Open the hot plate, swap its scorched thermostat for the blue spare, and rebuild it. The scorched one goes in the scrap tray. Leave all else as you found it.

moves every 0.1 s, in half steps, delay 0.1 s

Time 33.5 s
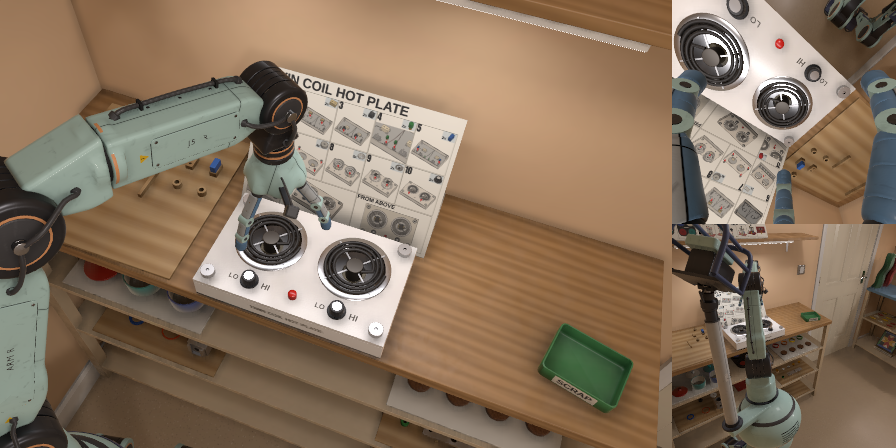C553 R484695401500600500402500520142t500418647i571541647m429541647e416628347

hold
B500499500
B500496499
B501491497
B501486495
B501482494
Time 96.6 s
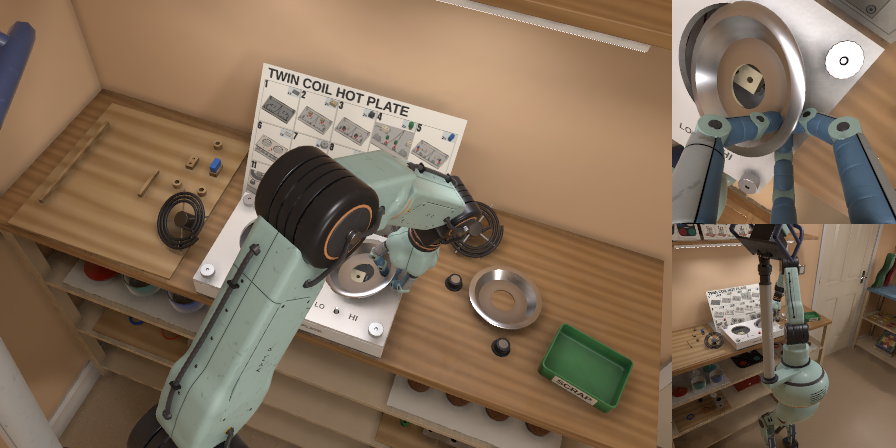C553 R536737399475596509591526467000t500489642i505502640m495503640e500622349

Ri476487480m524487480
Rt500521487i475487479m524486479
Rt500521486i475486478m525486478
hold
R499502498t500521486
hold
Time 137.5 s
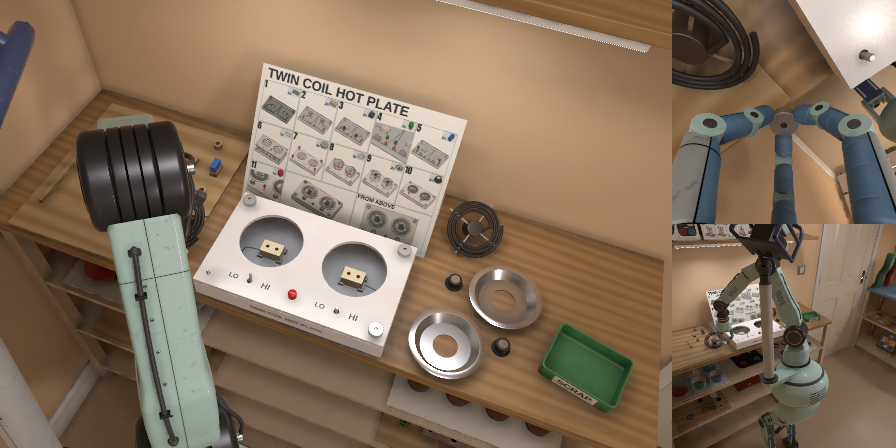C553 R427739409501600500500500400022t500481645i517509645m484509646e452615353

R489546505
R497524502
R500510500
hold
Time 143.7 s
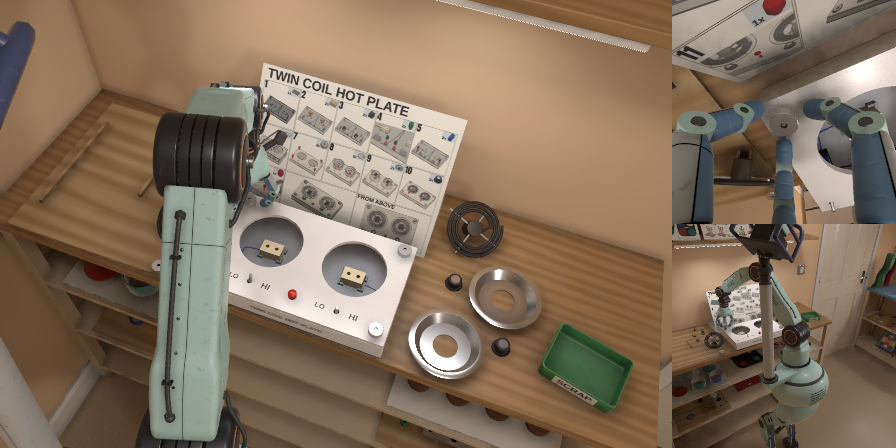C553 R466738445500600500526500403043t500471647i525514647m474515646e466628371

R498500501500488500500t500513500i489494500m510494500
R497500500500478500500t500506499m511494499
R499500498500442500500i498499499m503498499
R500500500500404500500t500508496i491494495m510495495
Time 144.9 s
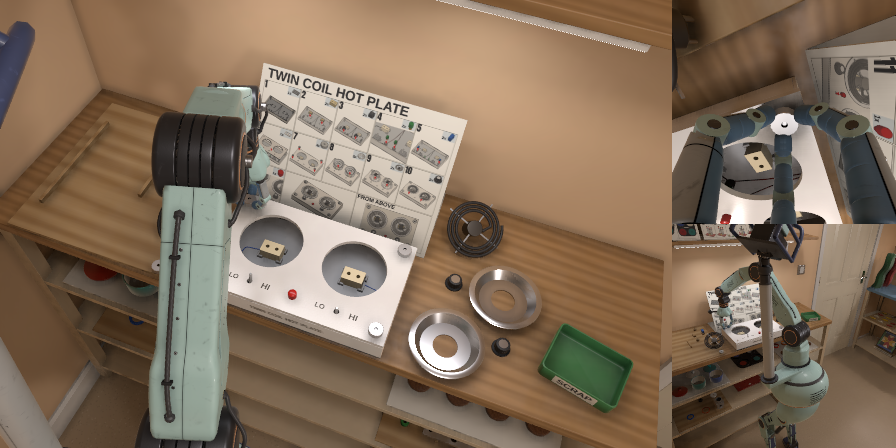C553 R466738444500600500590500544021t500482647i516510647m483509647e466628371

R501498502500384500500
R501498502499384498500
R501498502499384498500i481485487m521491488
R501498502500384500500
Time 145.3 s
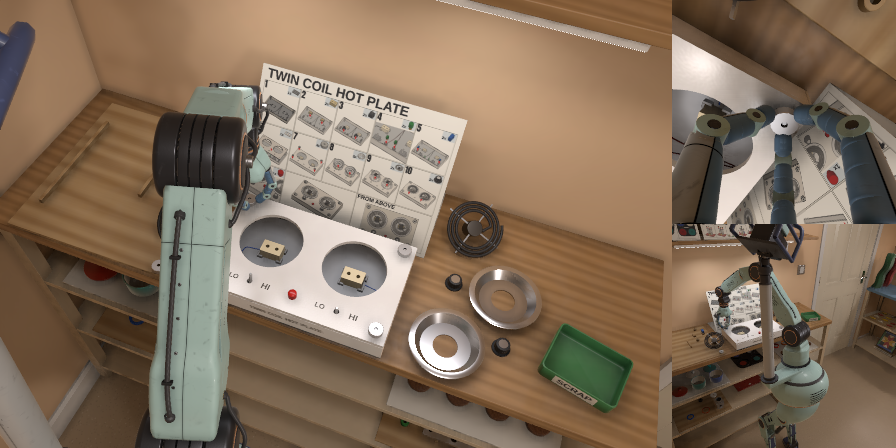C553 R466738444500600500523500597021t500482647i516510647m483509647e466628371

R501498502500386500500
R500498503500384500500
R498498501500384500500
R500498500500386500500
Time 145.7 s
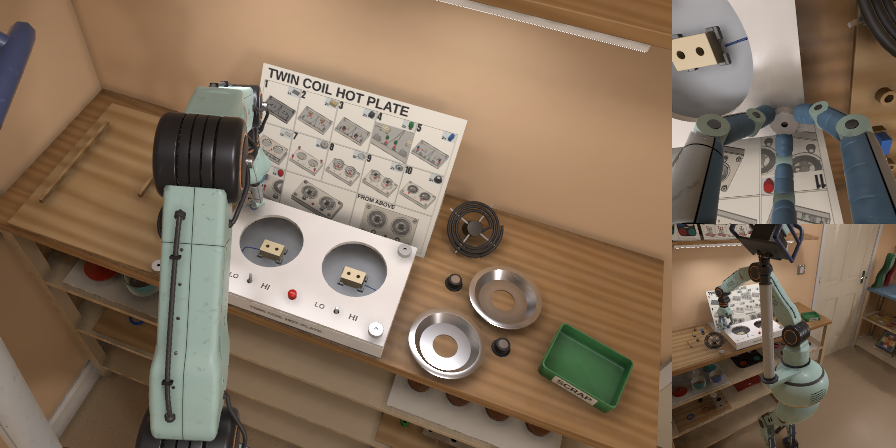C553 R466738444500600499440501580021t500482647i517509647m484509646e466629371

R500498500500384500500
R498498501500384500500
R500498500500386500500
R500498500500384500500
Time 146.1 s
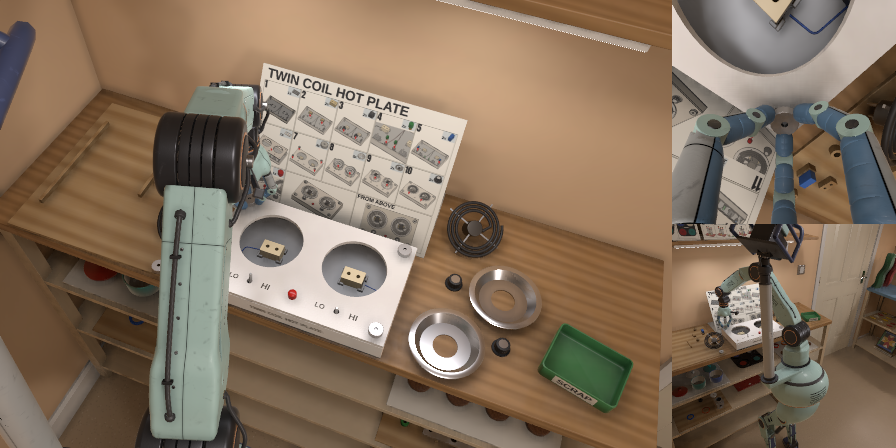C553 R466738444500600499400500506021t500482647i517509647m484510646e466629371

R500498500500384500500
R500498500500384500500
R500498500500384500500
R500498500500392500500
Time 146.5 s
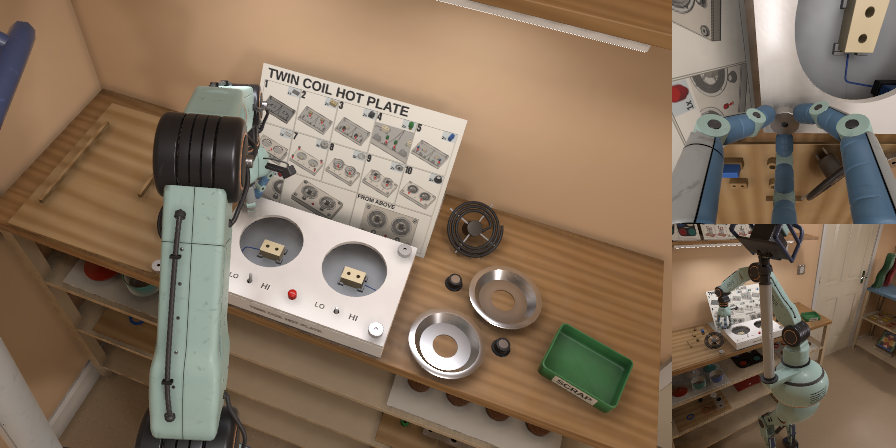C553 R466738445500600499432500427021t500482647i517509647m484510646e466629371

R500498500500432500500
Rm519490489
hold
R500500500501500502500
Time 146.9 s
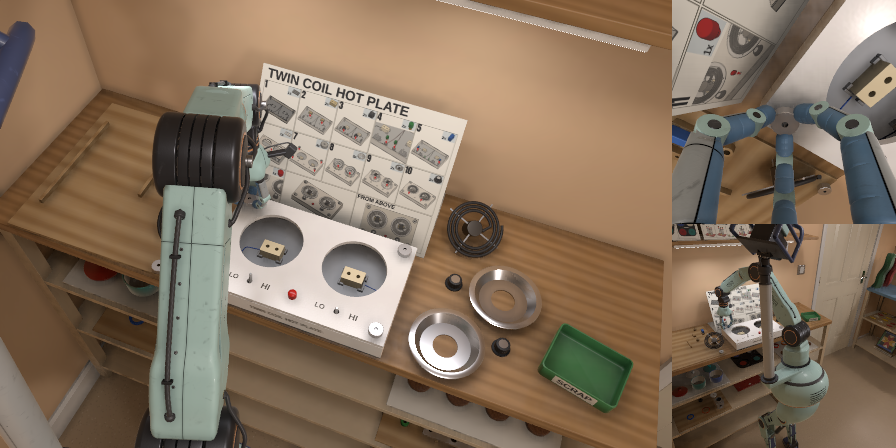C553 R466738445501600499477499403021t500482647i517509647m484510646e466629371

hold
R502498499500500500500
Rt500513494i484489491m515492492
R500500500500504500500t500505498i495496498m505497498
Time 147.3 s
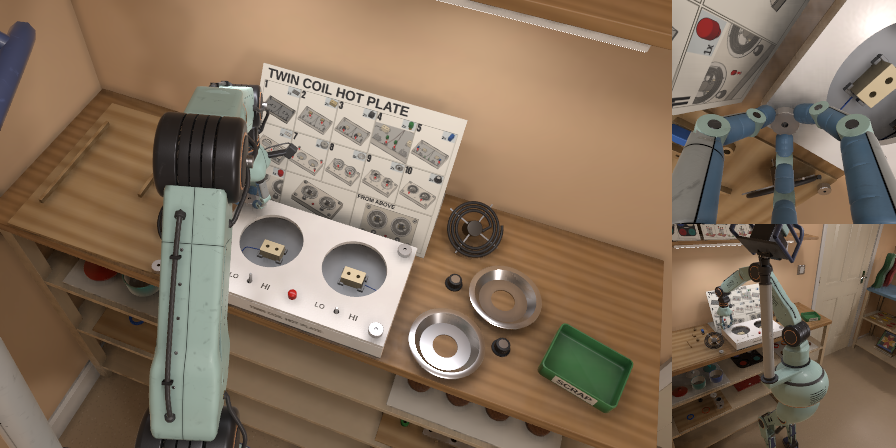C553 R466738445500600500477500403021t500482647i517509647m484510646e466628371

R500498500500510500500t500499500i501500500m499501500
R500498500500520500500t500497500i503501500m497501500
R500500500500534500500t500495500i504502500m496502500
R500500500500566500500t500492499i506504499m493503499
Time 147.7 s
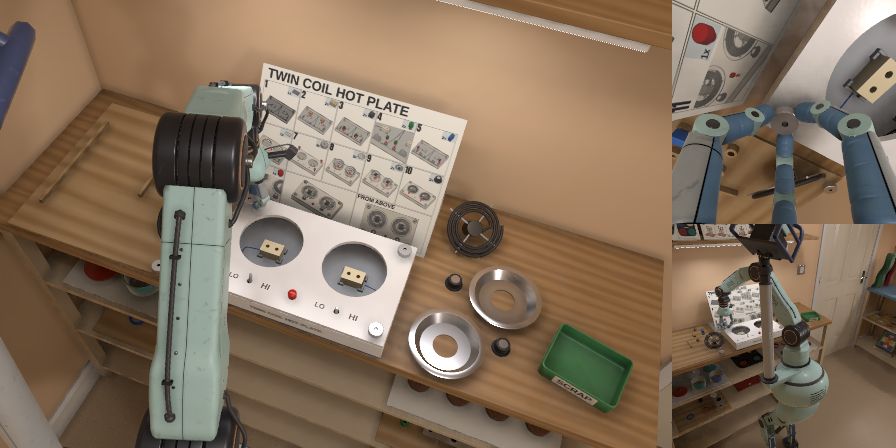C553 R466738445500600500469500405026t500480647i519510647m482511647e466628371

R500500500500596500500t500494500i504503500m495502500
R500500500500610500500i502502500m497501500
R500500500500614500500i500501500
R500500500500614500500
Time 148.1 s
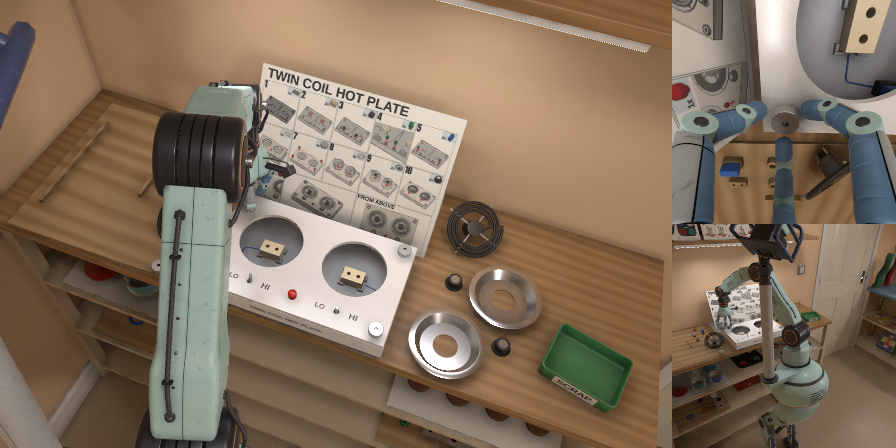C553 R466738445500600500418500443038t500473647i524513647m477513647e466628371

R500500500500614500500
R500500500500614500500
R500500500501614502500
R500500500501614502500
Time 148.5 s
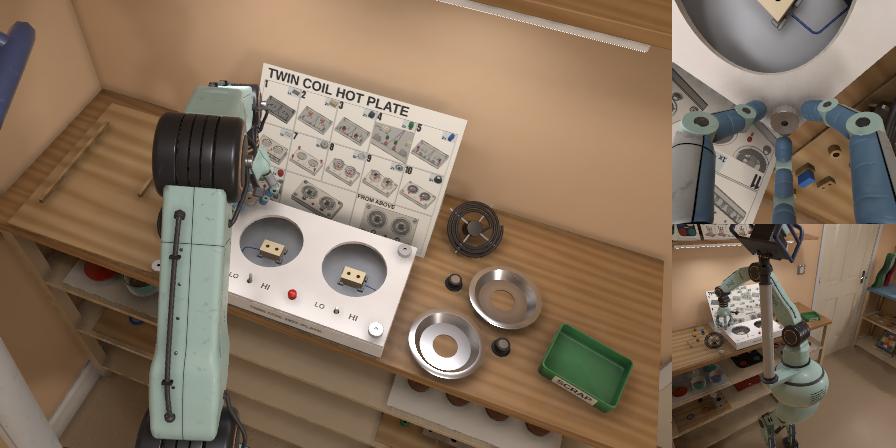C553 R466738445501600500403501526038t500473647i523513647m477513647e466628371

R500500500500616500500
R500500500500614500500
R500500500500614500500
R500500500500614500500
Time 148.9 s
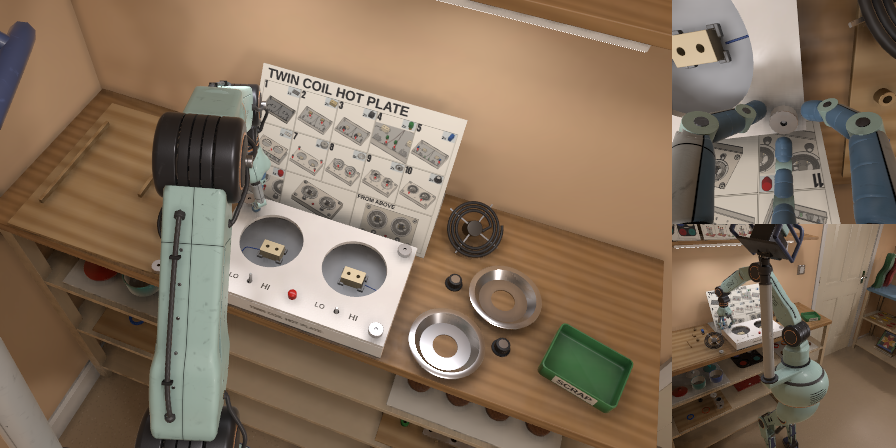C553 R466738445501600500457500590038t500473647i523513647m477513647e466628371

R500500500501616502500
R500500500501614502500
R500500500500614500500
R500500500500614500500
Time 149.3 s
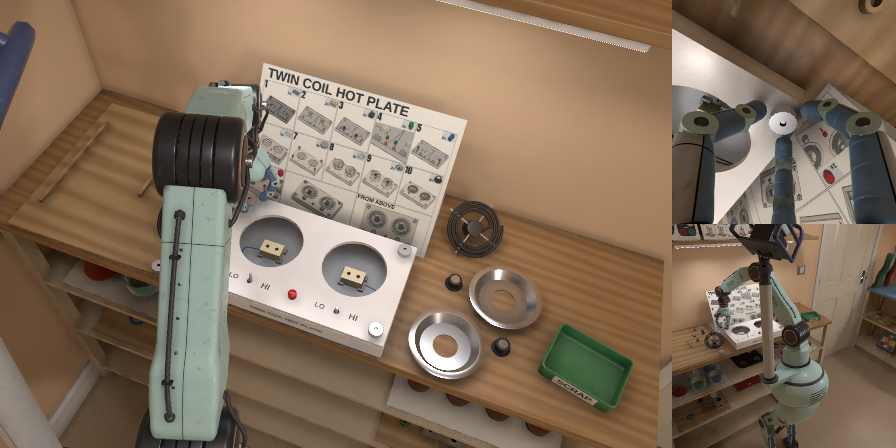C553 R466738445500600500541500591038t500473647i523513647m477513647e466628371

R500500500500614500500
R500500500500614500500
R500500500501616502500
R500500500501612502500
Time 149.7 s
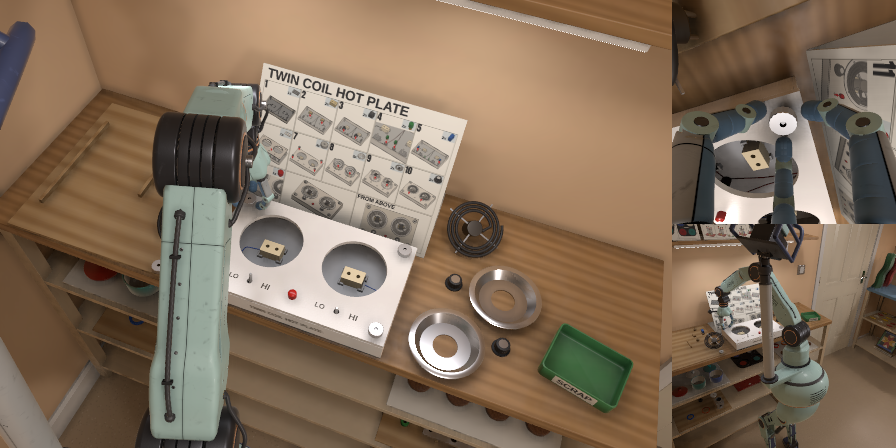C553 R466738445501600499596500527038t500473647i523513647m477513647e466629371

R499500498500614500500
R500500500500614500500
R500500500500614500500
R500500500500614500500
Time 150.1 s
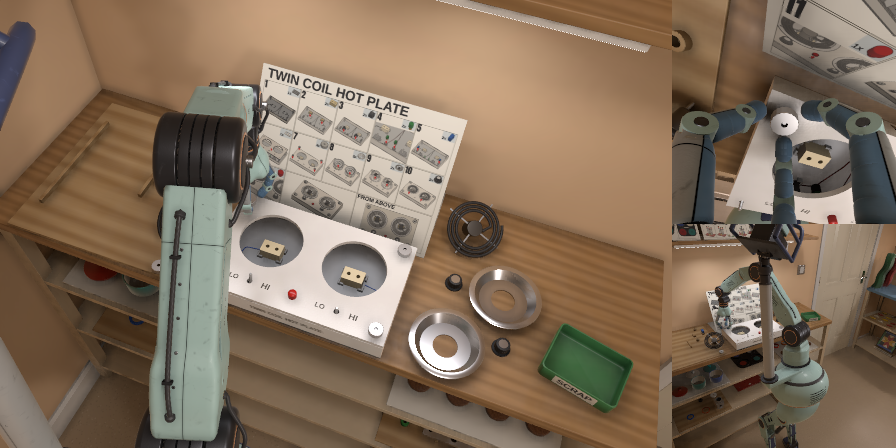C553 R466738445500600500583500445038t500473647i523513647m477513647e466628371

R500500500500606500500
R500500500500568500500
hold
hold
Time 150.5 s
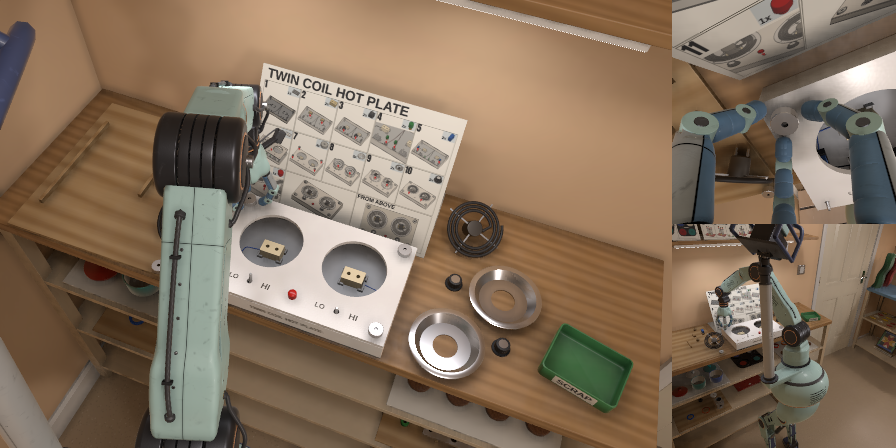C553 R466738445500600500526500404038t500473647i523513647m477513647e466628371

hold
R500500500500496500500t500513500i490494500m510494500
R500502500500492500500
R500502500500488500500t500512500i490494500m511494500
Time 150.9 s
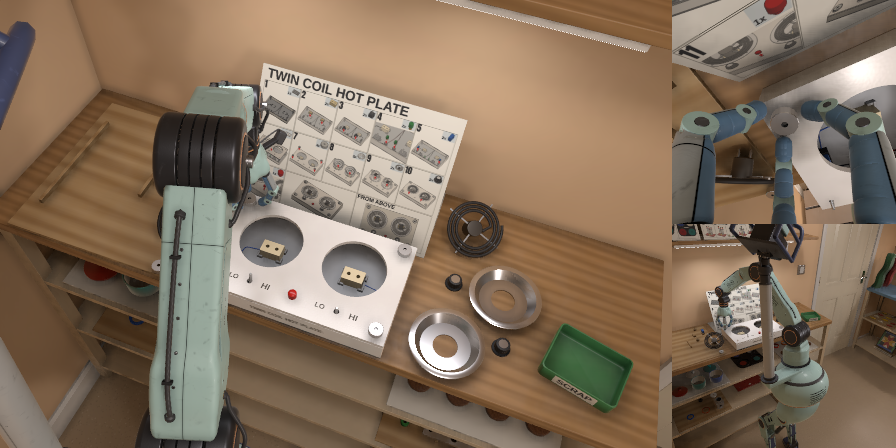C553 R466738445500600500526500403035t500475647i522513647m478512647e466628371

R500500500499478498500t500504497i494497497m506497497
R500502500499442498500t500510494i487492492m514493492
R500502500500404500500t500516490i480488486m521489486
R500500500500386500500
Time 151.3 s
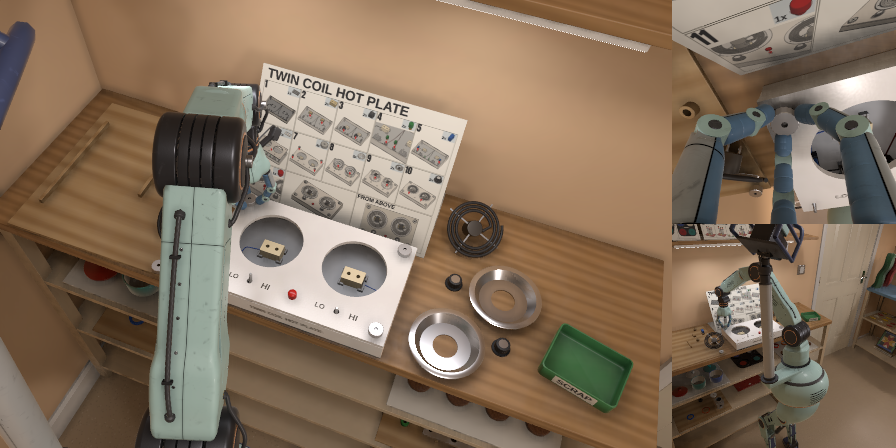C553 R466738445501600499548499412023t500482647i516510647m482509647e466629371

R502500499500384500500
R502498499500386500500i482488489
R500498500500384500500
R500498500500384500500m520491488
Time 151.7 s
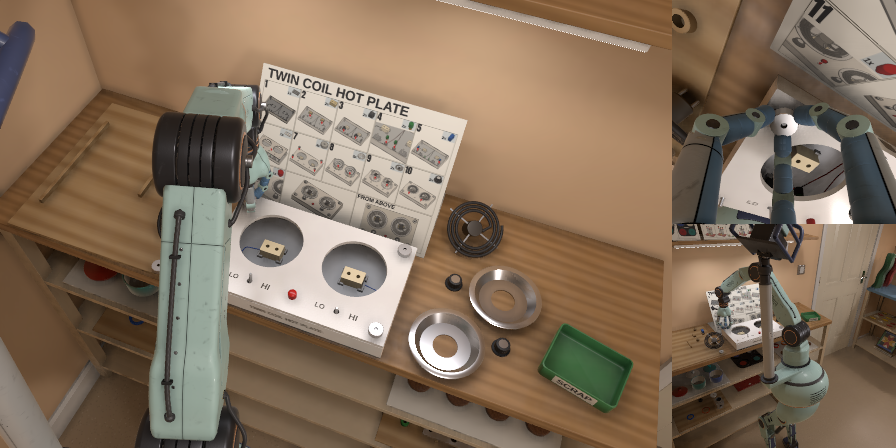C553 R466738445501600500598499479022t500482646i516509646m483508646e466629371

R500498500500384500500
R500498500500384500500
R501498502500384500500
R501498502500386500500
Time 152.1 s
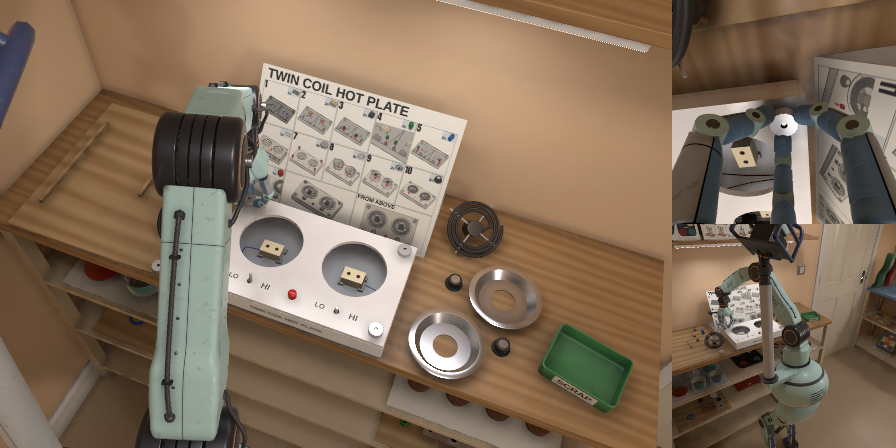C553 R466738444500600500578500563022t500482646i516509646m483509646e466628371

R501498502500386500500
R501498502499384498500
R501498502499384498500
R501498502500384500500
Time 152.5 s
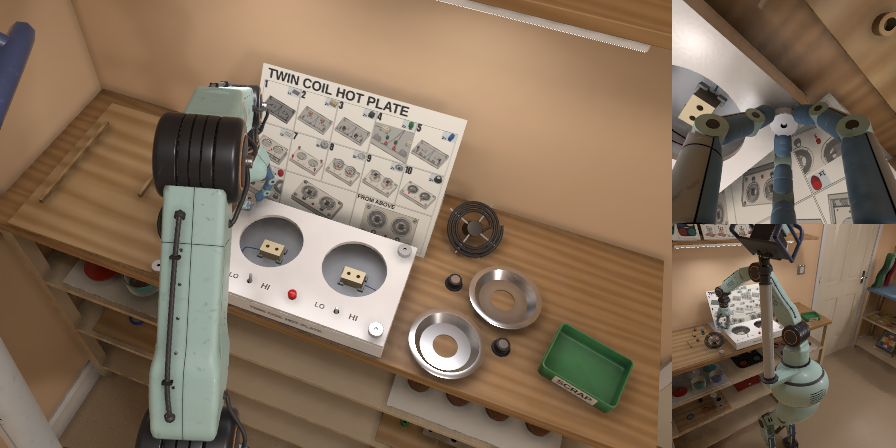C553 R466738444500600499502501600022t500482646i516509646m483509646e466629371

R501498502500384500500
R501498502500384500500
R501498502500384500500
R500498500500386500500
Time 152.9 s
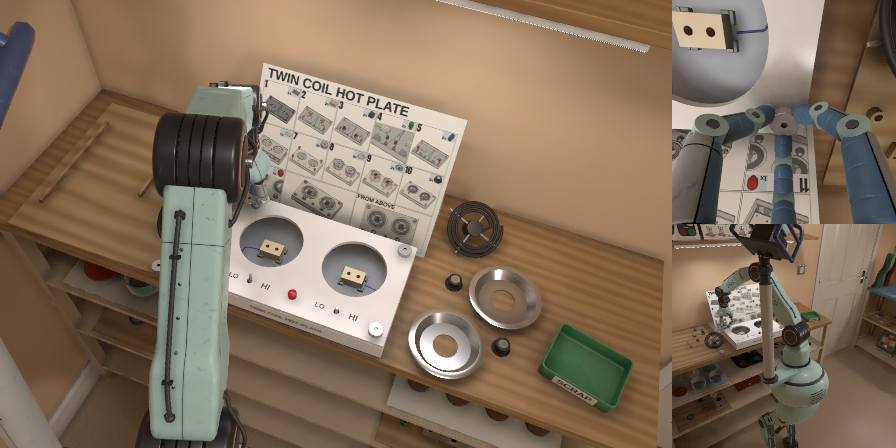C553 R466738444500600499424501565022t500482646i516509646m483509646e466629371

R498498501502384499500
R498498501502384499500
R498498501500384500500
R500498500499384498500i482488489m519490489
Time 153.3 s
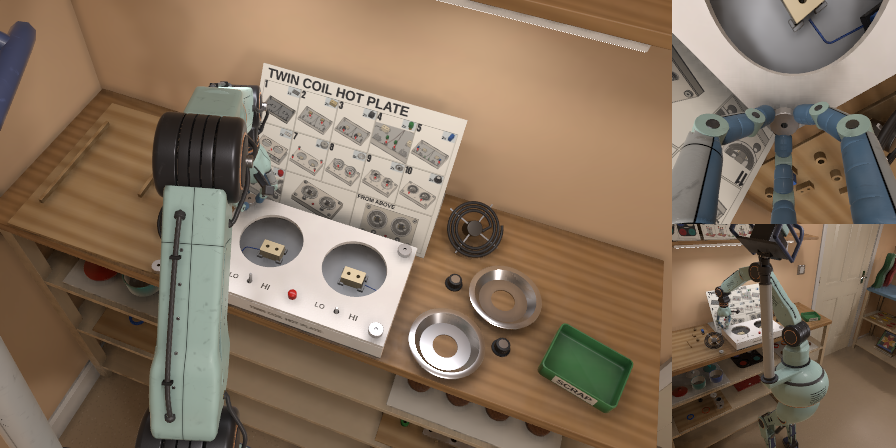C553 R466738444500600500401500484022t500482646i516509646m483509646e466628371

R500498500500386500500
R500498500500384500500
R500498500500392500500
R500498500500432500500
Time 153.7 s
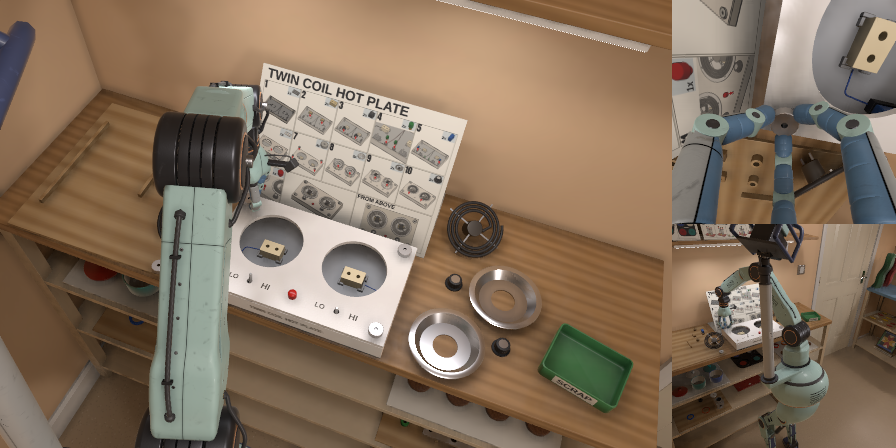C553 R466738444500600500449500414022t500482646i516509646m483509646e466628371

R500498500500476500500
hold
hold
R500498500500506500500t500512494i486491492m515492492
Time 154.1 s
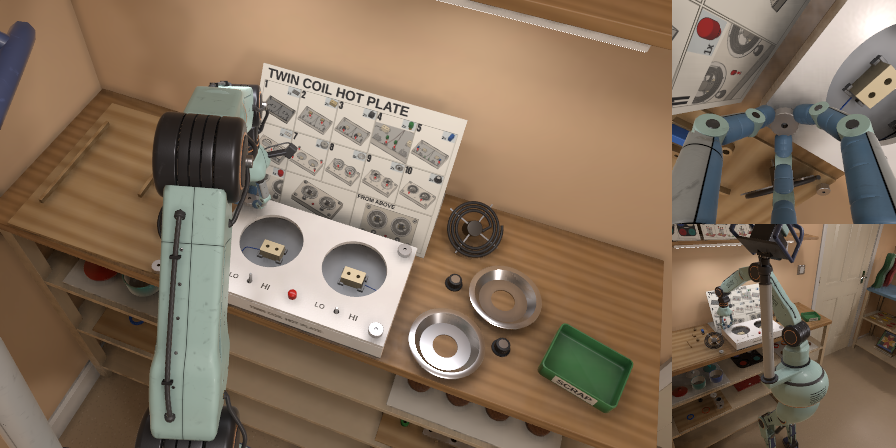C553 R466738445500600500478500403022t500482646i516509646m483509646e466628371

R500498500500510500500t500504499i495497498m505497498
R500498500500518500500t500499500i501501500m499500500
R500498500500534500500t500497500i502502500m497501500
R500500500500566500500t500495500i504503500m496502500
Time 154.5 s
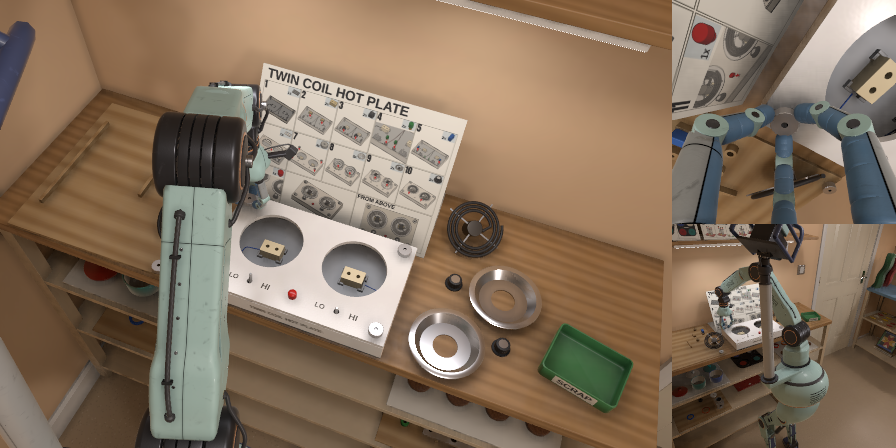C553 R466738445500600500470500405024t500481647i518509647m483510646e466628371

R500500500500598500500t500493500i505504500m494503500
R500500500500612500500m496502500
R500500500500614500500t500497500i502502500
R499500498500614500500
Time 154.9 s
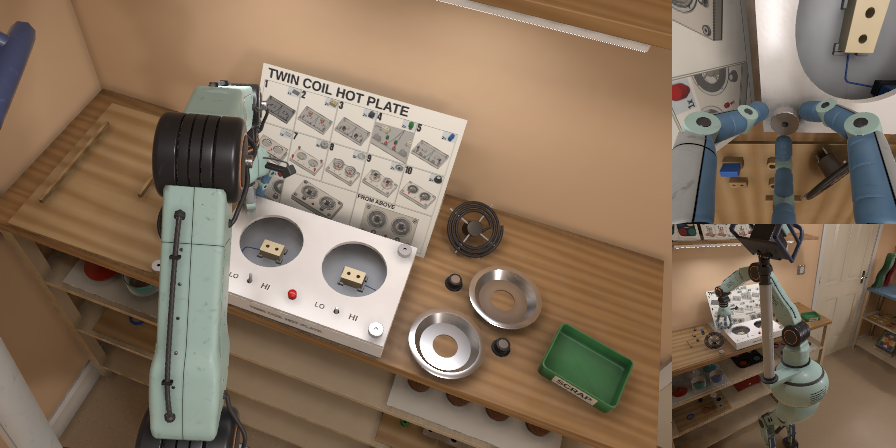C553 R466738445501600500418500443036t500474647i523513647m477513646e466628371

R499502498500616500500
R500500500501614502500
R500500500501614502500
R500500500500616500500
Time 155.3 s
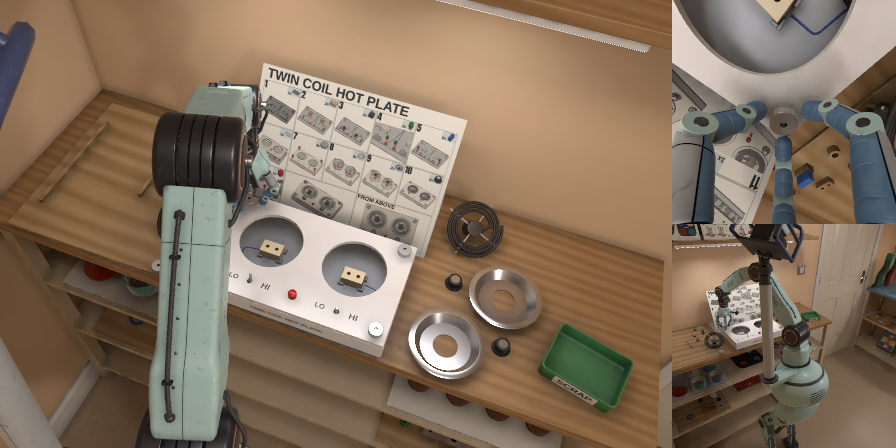C553 R466738444500600500403500525038t500473647i523514647m477513646e466628371

R500500500500616500500
R501500502500614500500
R500500500500614500500
R500500500500614500500
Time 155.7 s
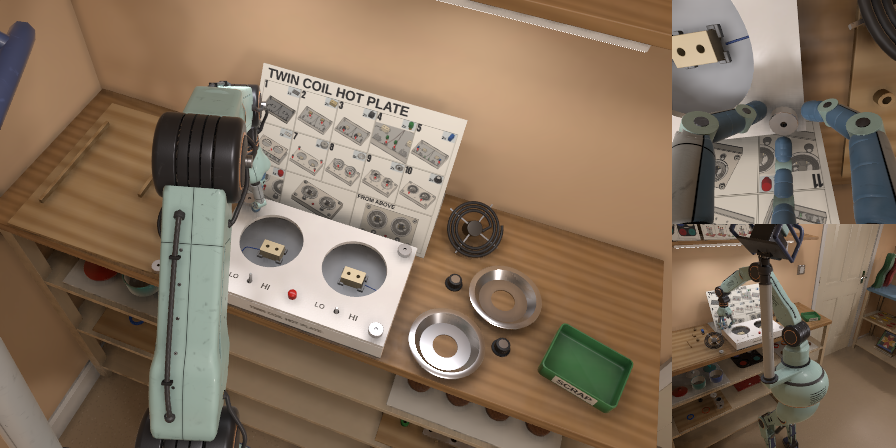C553 R466738445501600500457500590038t500473647i523514647m477513646e466628371

R500500500501614502500
R500500500501614502500
R500500500500614500500
R500500500500616500500
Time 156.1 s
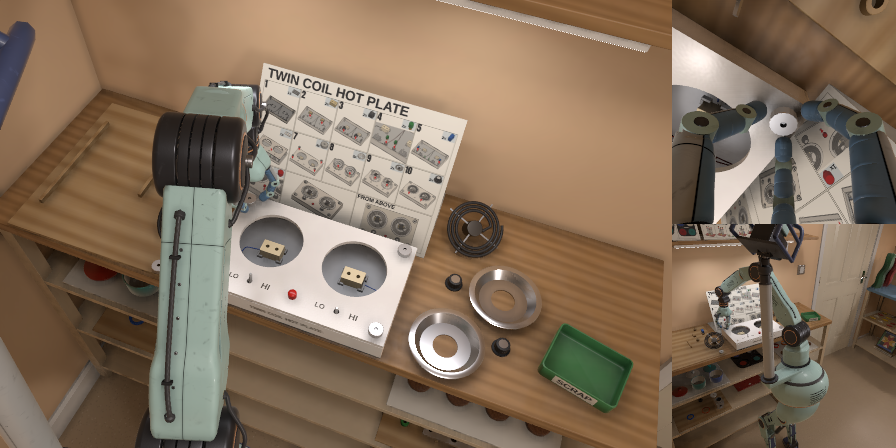C553 R466738444500600500541500591038t500473647i523514647m477513646e466628371

R500500500500614500500
R500500500500614500500
R500500500500614500500
R500500500503614500500
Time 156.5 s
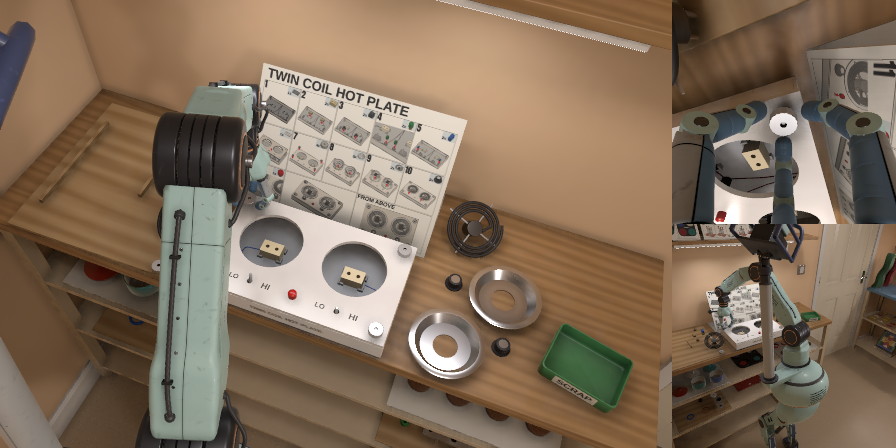C553 R466738445500600499596500527038t500473647i523514647m477513646e466629371

R500500500503614500500
R500500500500614500500
R500500500500614500500
R500500500500616500500
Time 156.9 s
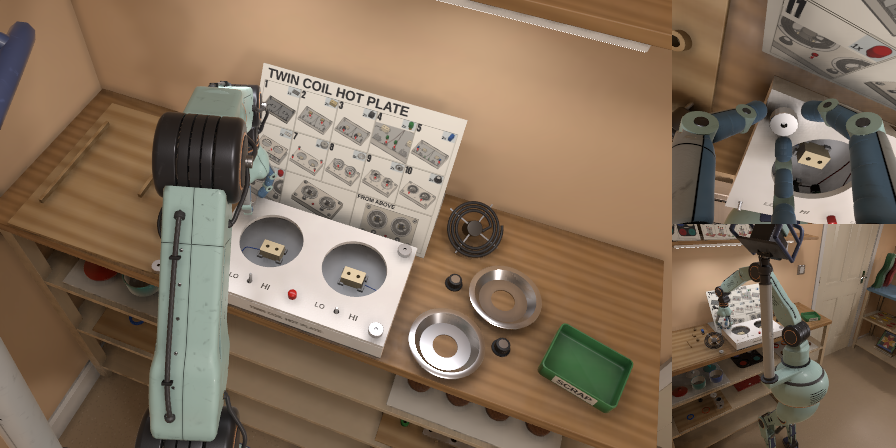C553 R466738445500600500584500445038t500473647i523514647m477513646e466628371

R500500500500606500500
R500500500500566500500
R500500500500522500500
hold
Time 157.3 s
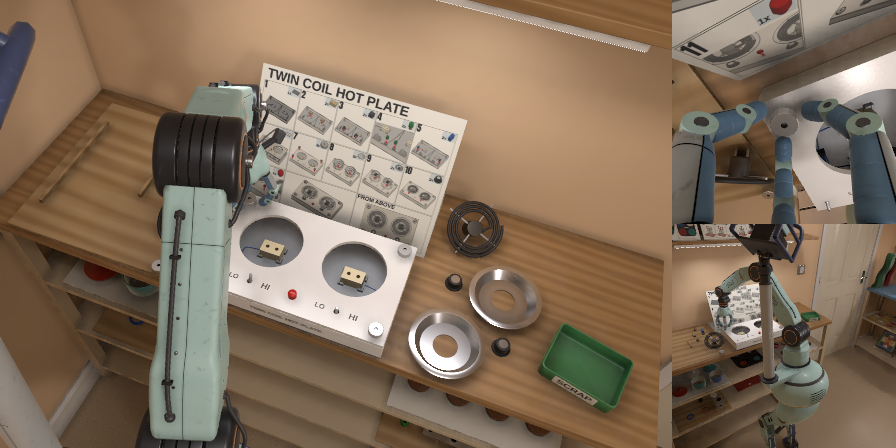C553 R466738445500600500526499404038t500473647i523514647m477513646e466628371

hold
hold
R499500498500496500500t500506500i495497500m505498500
R499498498501492502500t500512500i490494500m510495500
R500498500501488502500t500512500i490494500m510495500
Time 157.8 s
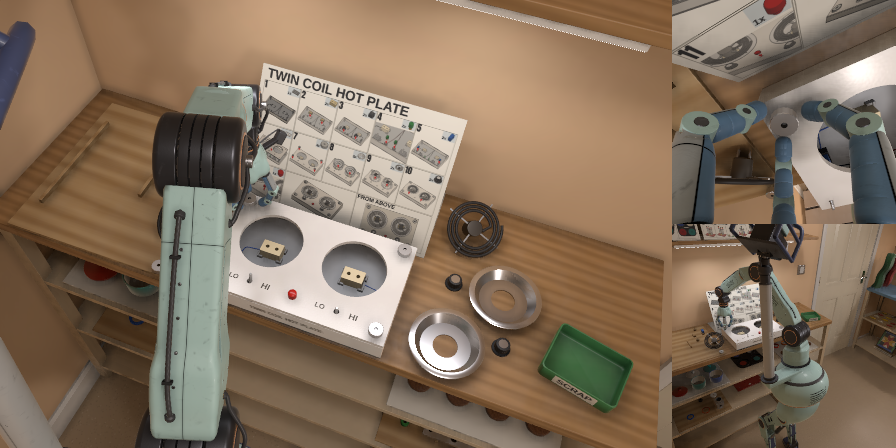C553 R466738444500600500526499403036t500474647i522513647m477513646e466628371

R500500500500478500500t500502499i497498499m503499499
R500502500500440500500t500505496i492495495m507496496
R500502500500404500500t500511493i486490490m514492491
R500500500502388499500t500516492i481488488m519490489
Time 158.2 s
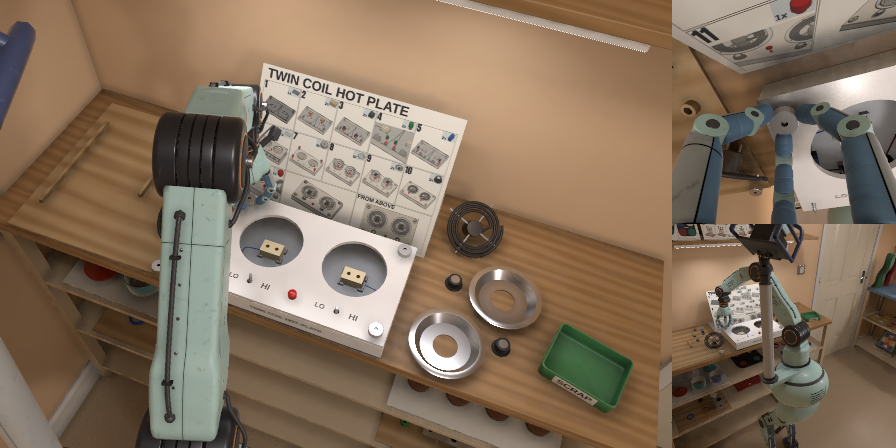C553 R466738444500600500549500413024t500480647i517511647m483510647e466628371

R500498500502384499500t500515493i482488489
R500498500502384499500m518491490
R500498500499384498500i483488489
R500498500499384498500
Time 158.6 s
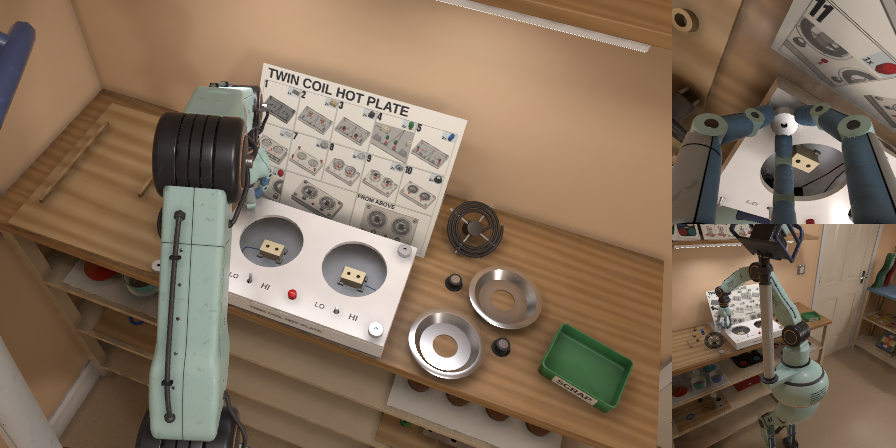C553 R466738444500600500598500480022t500482646i516510646m484509646e466628371

R500498500500384500500
R500498500500386500500
R500498500500386500500
R498498501500384500500
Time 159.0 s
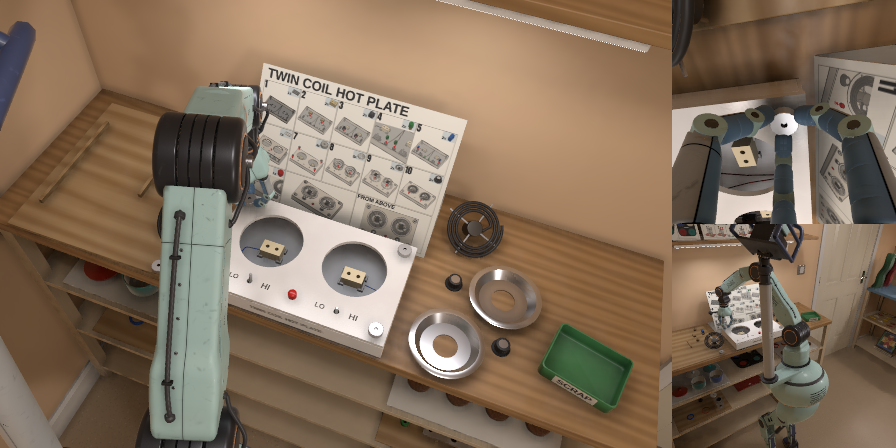C553 R466738444500600500578500562022t500481646i516510646m484509646e466628371

R500498500502384499500
R500498500502382499500
R498498501500384500500
R498498501499384498500
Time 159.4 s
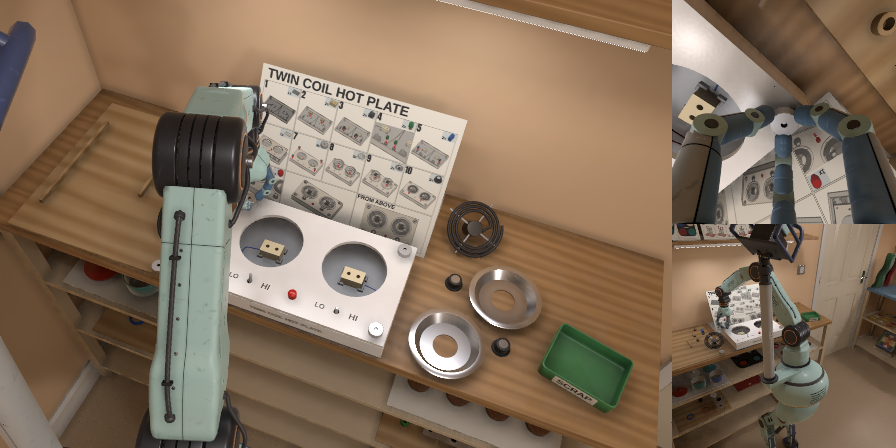C553 R466738444500600500501500600022t500481646i516510646m483509646e466628371

R500498500500384497500i484488490
R500498500500386500500
R500498500500386500500
R500498500500384500500
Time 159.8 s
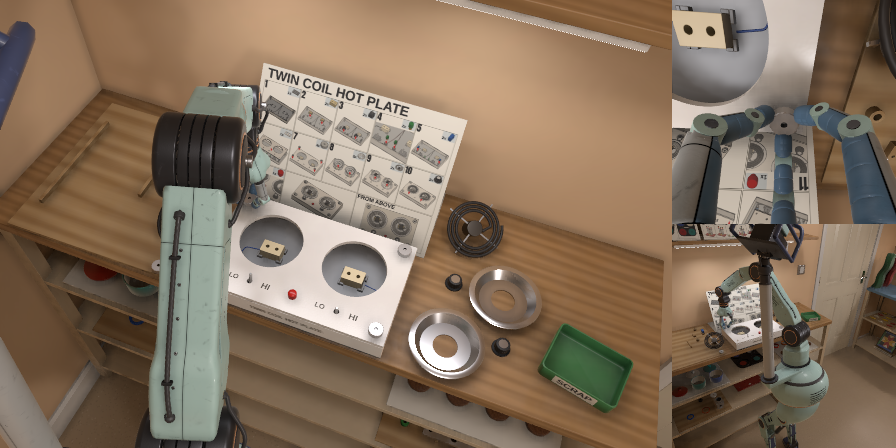C553 R466738444500600500424500565022t500481646i516510646m483509646e466628371

R498498501500384500500
R498498501502384499500
R500498500502384499500
R500498500500384497500
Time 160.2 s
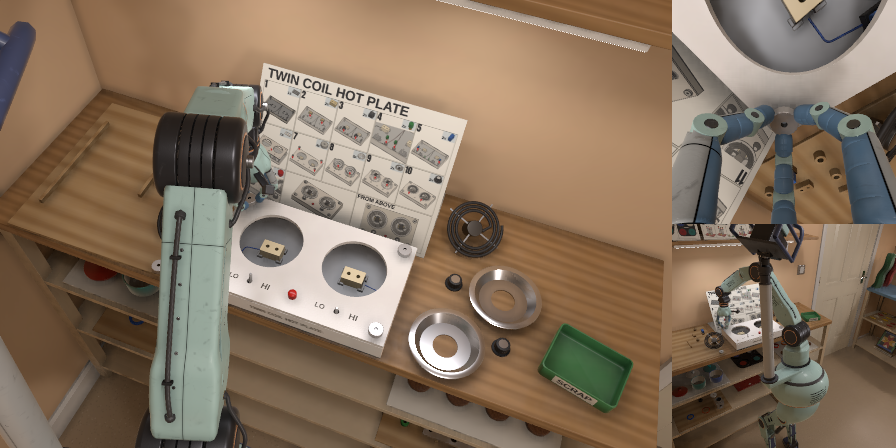C553 R466738444500600500401500483022t500481646i516509646m484509646e466628371

R500498500499384498500
R500498500500384500500
R500498500500394500500
R500498500500434500500
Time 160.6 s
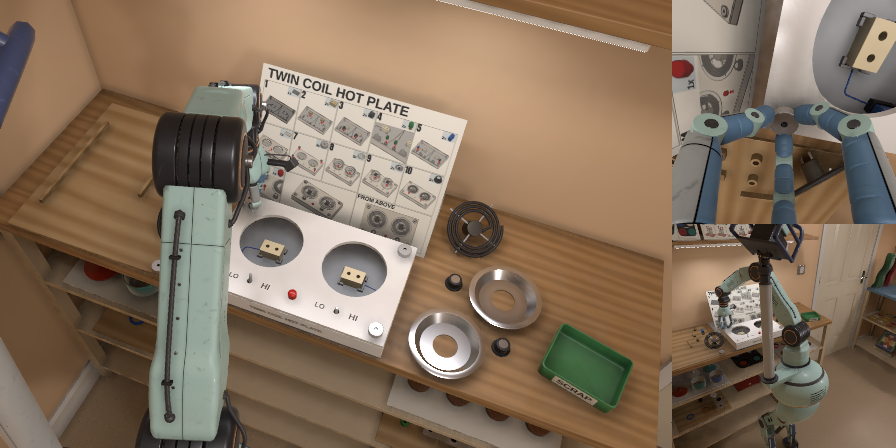C553 R466738444500600500450500413022t500481646i517510646m484509646e466628371

R500498500500476500500
hold
hold
R500498500500504500500t500511495i487490493m513493493
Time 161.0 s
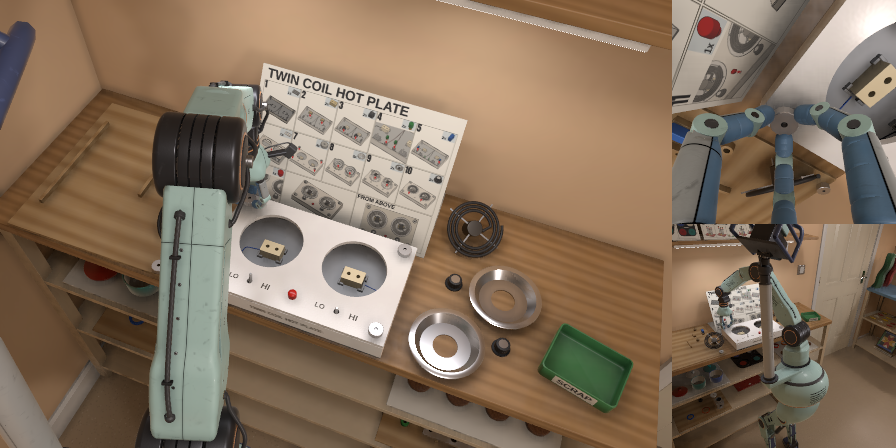C553 R466738444500600500478500403022t500481646i517509646m484509646e466628371

R500498500500510500500t500504499i495497498m505497498
R500498500500520500500t500499500i501501500m499500500
R500500500500534500500t500497500i502502500m497501500
R500500500500566500500t500495500i504503500m495502500
